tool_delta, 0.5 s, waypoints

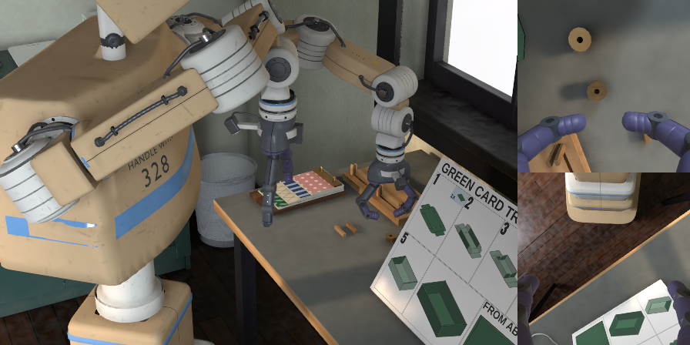R 19 702 1253, 0 100 0, 26 0 97, 126, tips 0 -74 146, 0 74 147. L 257 963 1610, -1 100 0, -98 -1 -22, 32, tips 0 25 130, 0 -24 131. Base. Camera 1015, -1 46 89, 100 2 0

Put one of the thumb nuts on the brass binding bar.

R501501500500500500500 L513496499501500500501t500500500i500500500 B500500500
